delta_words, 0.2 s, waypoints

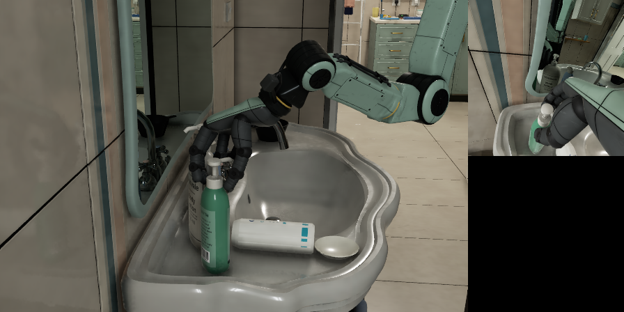R -34 362 920, -25 91 -33, -80 0 60, 45, tips 20 24 149, 31 89 150, 8 88 150, -13 48 80. Camera 548, 0 33 94, 100 0 0

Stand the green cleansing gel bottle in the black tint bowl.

R up 1 tipaway 0 close 3t500503500i500498500m500498500r500500499
